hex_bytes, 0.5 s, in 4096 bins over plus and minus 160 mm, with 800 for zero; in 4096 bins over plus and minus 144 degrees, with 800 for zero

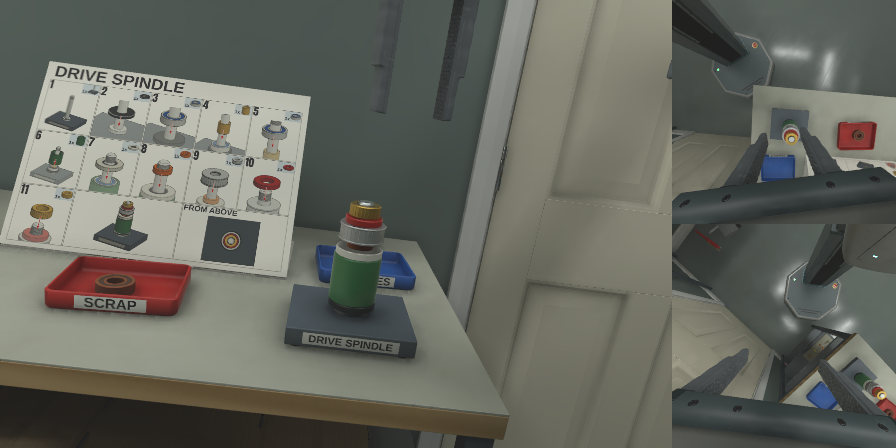R 472 -71 709, 0 100 0, -81 0 -59, 128. L 80 11 549, 0 100 1, -97 0 -24, 60. Base. Camera 1173, 3 26 97, 99 -13 0

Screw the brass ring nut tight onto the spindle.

8008008008008008000008197FD7E7800800800888800800800
